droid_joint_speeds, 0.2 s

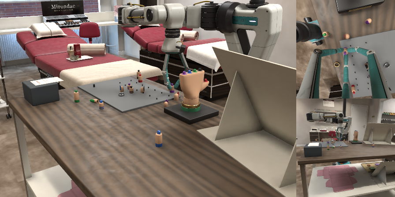R joints 96 55 -84 132 -86 94 -58, 346 -150 904, 0 0 -100, 71 -70 0, 13, tips 0 -13 197, 10 6 197, -10 8 197. Torso joints 277. Base. Camera 1196 757 1285, -59 -74 -33, -78 63 -2

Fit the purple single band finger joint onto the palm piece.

[0.13, -0.02, 0.13, -0.03, 0.22, 0.13, -0.03, 0.87, 0.000, 0.000, 0.000, 0.000, 0.000, 0.000, -0.005, -0.005, 0.000, 0.000, 0.000, 0.000, 0.00]
